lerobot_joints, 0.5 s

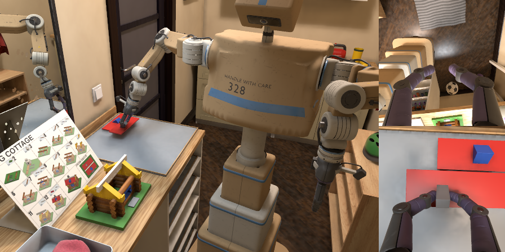R joints 90 129 -137 103 -27 -27 -135, 10 -688 67, 7 -40 -91, -99 -16 0, 15, tips 0 -15 145, 0 17 146. L joints 110 41 -105 109 -84 13 -21, 373 289 267, 0 0 -100, 100 4 0, 24, tips 0 20 146, 0 -20 147. Torso joints 582. Base. Camera 1113 279 841, -78 -41 -48, -48 88 3
{"right_j1.pos": 90.5, "right_j2.pos": 129.3, "right_j3.pos": -136.8, "right_j4.pos": 102.9, "right_j5.pos": -26.9, "right_j6.pos": -27.1, "right_j7.pos": -135.1, "right_grip.pos": 12, "right_thumb_x.pos": 0.0, "right_thumb_y.pos": -14.6, "right_thumb_z.pos": 144.8, "right_index_x.pos": 0.0, "right_index_y.pos": 16.7, "right_index_z.pos": 145.8, "left_j1.pos": 109.6, "left_j2.pos": 41.1, "left_j3.pos": -104.5, "left_j4.pos": 108.7, "left_j5.pos": -83.8, "left_j6.pos": 12.8, "left_j7.pos": -21.1, "left_grip.pos": 19, "left_thumb_x.pos": 0.0, "left_thumb_y.pos": 20.4, "left_thumb_z.pos": 146.2, "left_index_x.pos": 0.0, "left_index_y.pos": -20.3, "left_index_z.pos": 146.8, "t1.pos": 581.8, "forward.pos": 0.0, "left.pos": 0.0, "turn_left.pos": 0.0}

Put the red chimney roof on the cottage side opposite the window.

{"right_j1.pos": 85.6, "right_j2.pos": 121.8, "right_j3.pos": -121.7, "right_j4.pos": 112.4, "right_j5.pos": -47.1, "right_j6.pos": -28.1, "right_j7.pos": -115.7, "right_grip.pos": 0, "right_thumb_x.pos": 0.0, "right_thumb_y.pos": 16.8, "right_thumb_z.pos": 126.2, "right_index_x.pos": 0.0, "right_index_y.pos": -29.5, "right_index_z.pos": 112.8, "left_j1.pos": 109.6, "left_j2.pos": 40.9, "left_j3.pos": -104.5, "left_j4.pos": 108.5, "left_j5.pos": -83.8, "left_j6.pos": 12.9, "left_j7.pos": -21.2, "left_grip.pos": 19, "left_thumb_x.pos": 0.0, "left_thumb_y.pos": 20.4, "left_thumb_z.pos": 146.2, "left_index_x.pos": 0.0, "left_index_y.pos": -20.7, "left_index_z.pos": 146.0, "t1.pos": 581.1, "forward.pos": 0.0, "left.pos": 0.0, "turn_left.pos": 0.0}
